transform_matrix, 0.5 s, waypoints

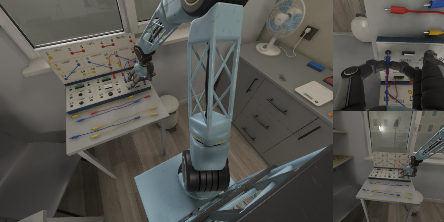R 737 -29 63, 33 2 -94, 5 100 4, 4, tips 0 -16 158, 30 103 173, 0 11 161, -30 95 176. Base. Camera 6 170 692, 53 -27 -80, -46 -89 0
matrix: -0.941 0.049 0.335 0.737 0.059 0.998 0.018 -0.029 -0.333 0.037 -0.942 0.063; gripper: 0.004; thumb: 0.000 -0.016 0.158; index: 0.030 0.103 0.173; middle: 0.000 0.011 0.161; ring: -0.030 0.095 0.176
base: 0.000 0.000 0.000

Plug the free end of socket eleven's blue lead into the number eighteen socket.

matrix: -0.941 0.051 0.335 0.726 0.061 0.998 0.017 -0.028 -0.333 0.037 -0.942 0.061; gripper: 0.000; thumb: 0.000 -0.007 0.152; index: 0.030 0.107 0.171; middle: 0.000 -0.004 0.152; ring: -0.030 0.094 0.176
